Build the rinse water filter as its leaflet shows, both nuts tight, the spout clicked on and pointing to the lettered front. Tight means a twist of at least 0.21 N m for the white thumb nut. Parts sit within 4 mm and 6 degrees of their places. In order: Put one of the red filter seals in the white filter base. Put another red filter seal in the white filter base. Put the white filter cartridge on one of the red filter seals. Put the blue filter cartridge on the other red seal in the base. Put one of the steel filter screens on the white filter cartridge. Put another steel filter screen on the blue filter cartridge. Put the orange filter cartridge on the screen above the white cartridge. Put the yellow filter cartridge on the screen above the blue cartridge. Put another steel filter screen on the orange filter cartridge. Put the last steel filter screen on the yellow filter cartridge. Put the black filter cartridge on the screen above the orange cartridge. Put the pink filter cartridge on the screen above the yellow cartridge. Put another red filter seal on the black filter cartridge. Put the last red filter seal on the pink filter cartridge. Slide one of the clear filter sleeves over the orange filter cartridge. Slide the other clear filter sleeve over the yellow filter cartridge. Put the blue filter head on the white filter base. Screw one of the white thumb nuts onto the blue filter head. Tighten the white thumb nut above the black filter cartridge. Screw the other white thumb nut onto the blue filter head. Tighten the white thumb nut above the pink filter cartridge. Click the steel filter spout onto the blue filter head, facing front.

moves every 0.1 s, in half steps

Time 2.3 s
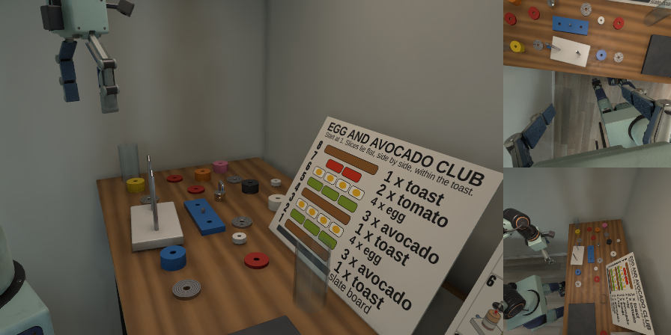C519 R428526422500600501572500431138e414437336

R500500500500500500460
R510506493500502500460
R527514482500504500460
R548526467500510500460
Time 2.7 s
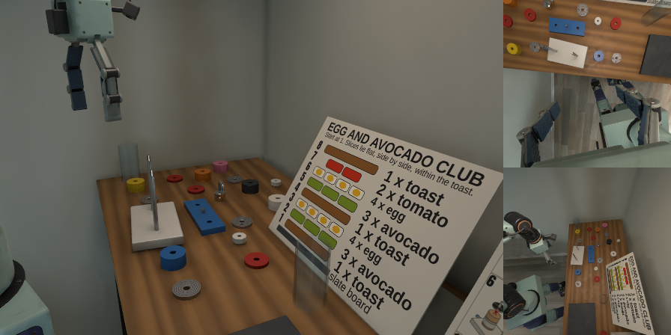C519 R432528419500600501571500429115e414437335

R565538453500516500460
R580544444500522500460
R588548438500526500500
R590550437500528500500
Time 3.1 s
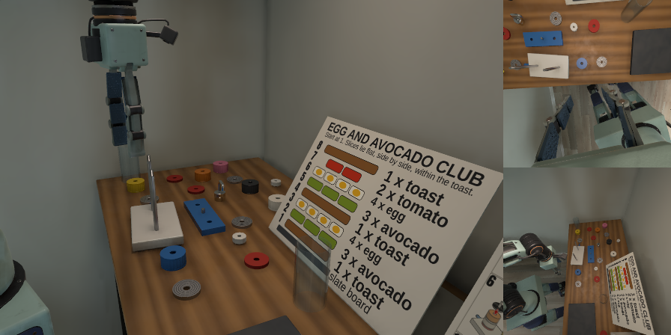C519 R450538407500600501557501418068e413437332

R592550437500532498500
R594552435498534498500
R592552435498536498500
R592552435498538498500
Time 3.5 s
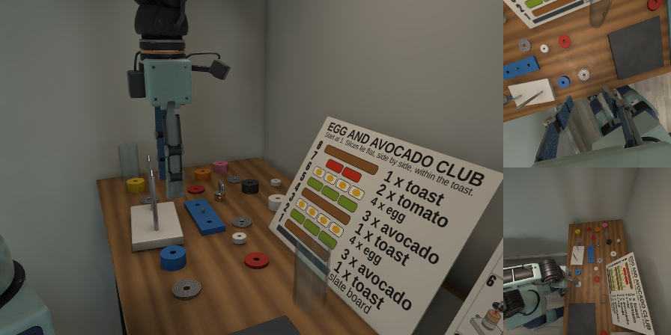C519 R470550393499600500533501406068e416437336

R594552435500540498500
R594550437500540498500
R596550437498540498500
R596552437498540496500
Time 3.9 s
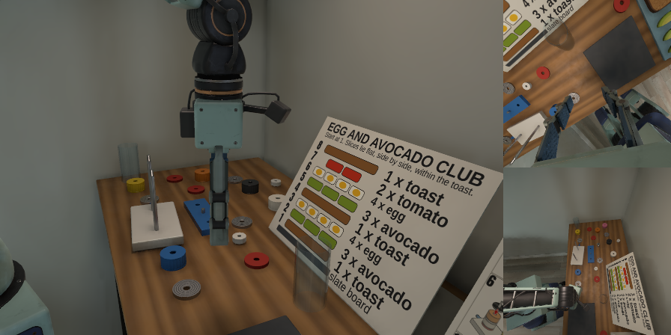C519 R491561378499600500504500400068e426438347

R596552437498540496500
R596550437500538498500
R596550437500538498500
R596552437500536498500
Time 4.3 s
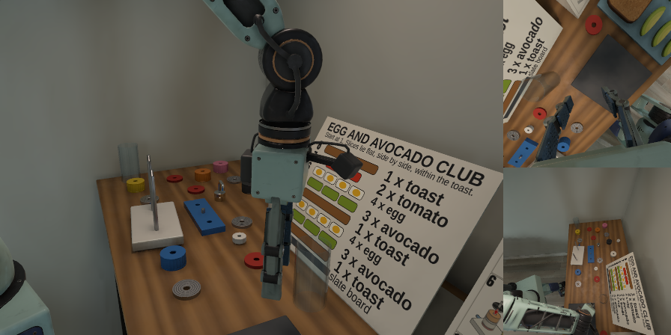C519 R509571366499600500478500403068e444444358

R594552437498534496500
R596552437498532496500
R596554437500528498500
R590554441500524498500
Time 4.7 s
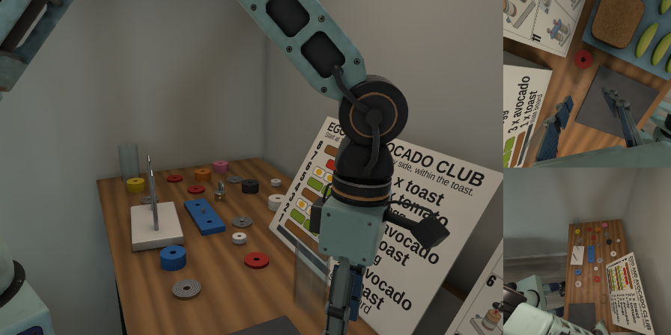C519 R532585350499600500453499412068e465455362

R581552448500520498500
R565546459500514496500
R548538473500508496500
R527524486500504498500
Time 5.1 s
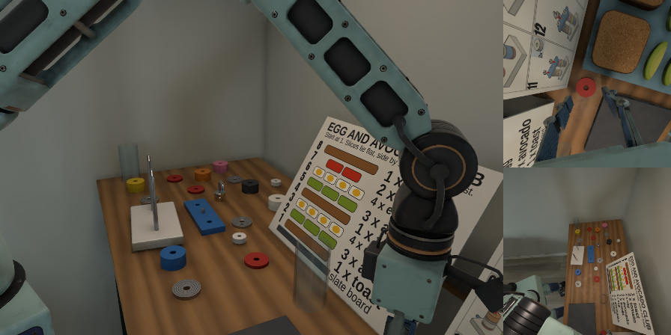C519 R545594341499600500445499417068e480467360

R510508497500502498500
hold
hold
R500504500
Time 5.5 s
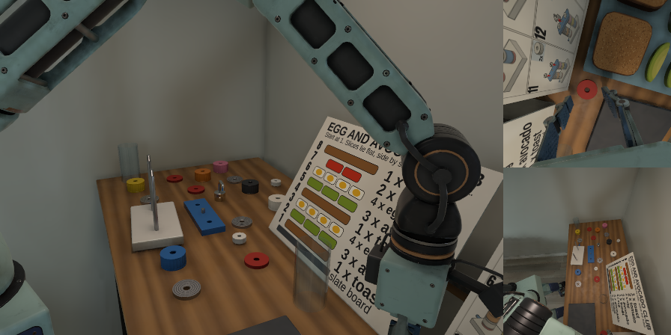C519 R545594341500600500444500417068e480468359

R504518498
R506530494
R504532496
R502526498
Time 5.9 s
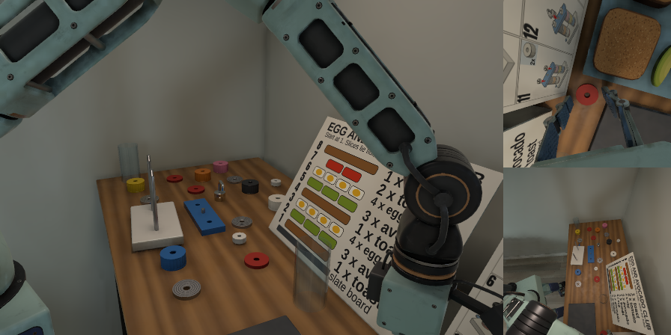C519 R546600340500600500444500417068e483471359

R500514500
hold
hold
R500500500500500500470
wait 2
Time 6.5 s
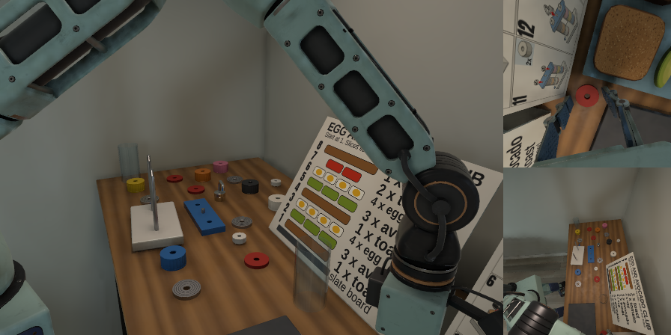C519 R546602340500600500444500417068e484472359

hold
hold
hold
hold
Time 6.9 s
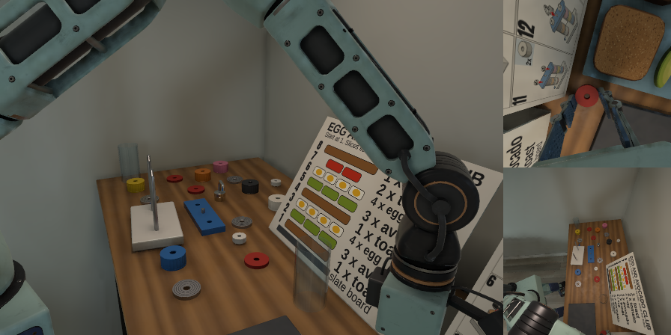C519 R546602340500600500444500417050e484472359

hold
hold
hold
R495478508
R485456519500498500500
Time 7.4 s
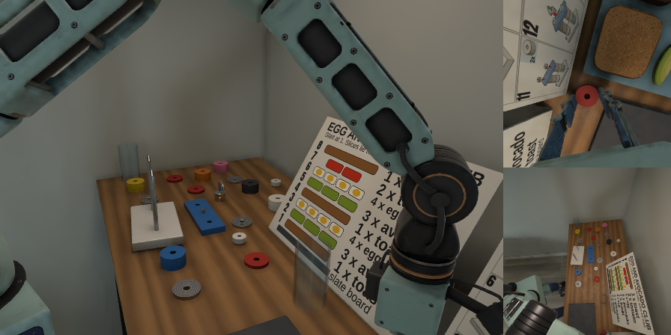C519 R546600341500600500444500417050e483470359

R467438540500494500500
R452428560500492500500e432444531
R439422573500490500500
R434424581500488502500
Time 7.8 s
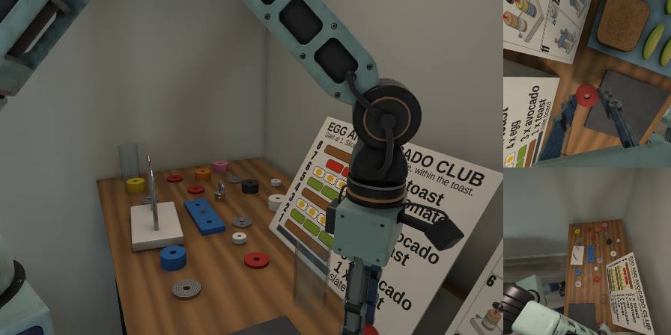C519 R534582355502600500450501413050e468458364

R430432583500486504500
R428440587500484504500
R424448592498482502500
R422456594498480502500
